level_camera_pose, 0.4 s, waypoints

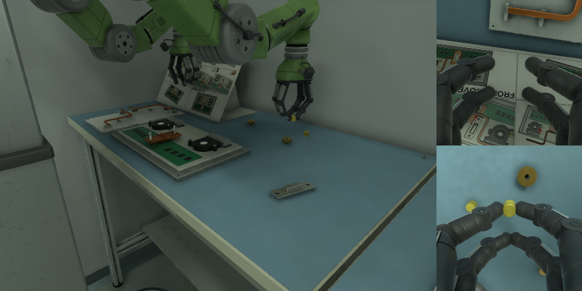R 200 222 753, 0 100 0, -98 0 -21, 9, tips 18 -12 146, 18 13 146, -18 7 146, -18 -4 146. L -128 176 1037, 0 100 0, -74 0 68, 29, tips 18 23 146, 18 -22 147, -18 -23 146, -18 23 146. Base. Camera 283, 0 39 92, 100 1 0
R550556438500600500402500479009t500500500i500500500m500500500r500500500 L468544509500600500426500568029t500500500i500500500m500500500r500500500 B500500500

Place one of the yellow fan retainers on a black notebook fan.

R515554428500600500411500455000t500507497i500489496m500489495r500511494 L468544509500600500426500567029
